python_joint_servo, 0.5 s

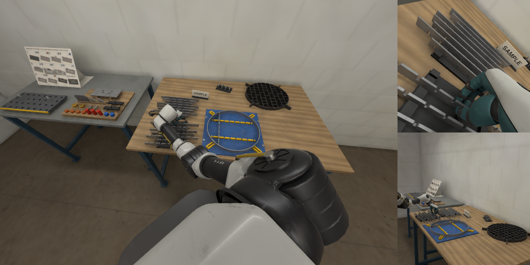R joints 35 -1 53 -27 -61 49, 619 -289 33, 0 1 -100, 75 -66 0, 0, tips 15 41 125, 25 55 125, 6 55 125, -10 40 61, -21 40 55. Torso joints 453. Base. Head -38 52. Camera 52 -50 698, 48 -38 -79, -62 -79 0
arm.servo_j([0.616, -0.012, 0.922, -0.476, -1.071, 0.856])
arm.gripper.move(0.000)
arm.move_thumb(0.015, 0.041, 0.125)
arm.move_index(0.025, 0.055, 0.125)
arm.move_middle(0.006, 0.055, 0.125)
arm.move_ring(-0.010, 0.040, 0.061)
arm.move_little(-0.021, 0.040, 0.055)
torso.move(0.453)
base.move(0.000, 0.000, 0.000)
head.move(-0.664, 0.908)

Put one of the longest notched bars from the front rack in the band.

arm.servo_j([0.557, 0.029, 1.191, -0.357, -1.216, 0.665])
arm.move_thumb(0.017, 0.056, 0.119)
arm.move_index(0.022, 0.047, 0.122)
arm.move_middle(0.006, 0.049, 0.122)
arm.move_ring(-0.010, 0.041, 0.058)
arm.move_little(-0.021, 0.041, 0.052)
